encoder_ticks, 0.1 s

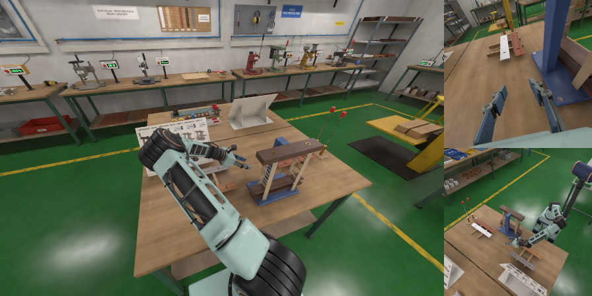R joints -31 66 -46 94 -22 38 -66, 551 -239 85, -2 -82 -57, -100 1 2, 60. Torso joints 429. Base. Head -20 39. Camera 1 106 717, 73 -26 -63, -33 -94 0
1697,2804,1524,3118,1801,2481,1292,60,429,0,0,2048,1826,2492

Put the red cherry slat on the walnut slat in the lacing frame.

1758,2810,1513,3122,1776,2416,1277,60,429,0,0,2048,1826,2492
